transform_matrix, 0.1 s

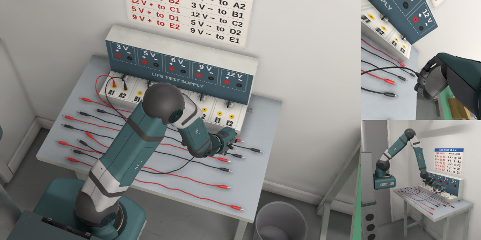R 502 -250 124, 9 -27 -96, 95 -26 17, 0, tips 17 37 104, 19 57 107, 6 45 62. Base. Camera -316 -374 1517, 52 20 -83, 36 -93 0
matrix: 0.297 0.950 0.095 0.502 0.927 -0.263 -0.269 -0.250 -0.231 0.167 -0.959 0.124; gripper: 0.000; thumb: 0.017 0.037 0.104; index: 0.019 0.057 0.107; middle: 0.006 0.045 0.062
base: 0.000 0.000 0.000

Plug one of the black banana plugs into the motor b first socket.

matrix: 0.296 0.939 0.176 0.535 0.944 -0.259 -0.206 -0.209 -0.148 0.227 -0.963 0.142; thumb: 0.019 0.050 0.098; index: 0.022 0.044 0.098; middle: 0.006 0.045 0.063
